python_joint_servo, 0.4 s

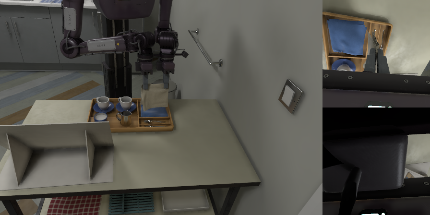R joints 8 15 -51 113 26 -103 -47, 383 -34 209, 17 -5 -98, 94 -28 17, 3. L joints -5 1 -23 113 -17 -99 -67, 410 59 209, 17 -5 -98, 94 -28 17, 3. Torso joints 941. Base. Camera 1216 -442 758, -70 42 -58, 47 88 7
right.servo_j([0.133, 0.257, -0.898, 1.968, 0.452, -1.802, -0.815])
right.gripper.move(0.003)
left.servo_j([-0.087, 0.014, -0.401, 1.978, -0.290, -1.722, -1.177])
left.gripper.move(0.003)
torso.move(0.941)
base.move(0.000, 0.000, 0.000)

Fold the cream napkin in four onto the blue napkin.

right.servo_j([0.134, 0.272, -0.926, 1.957, 0.457, -1.774, -0.781])
left.servo_j([-0.100, 0.028, -0.399, 1.971, -0.296, -1.682, -1.181])
left.gripper.move(0.004)
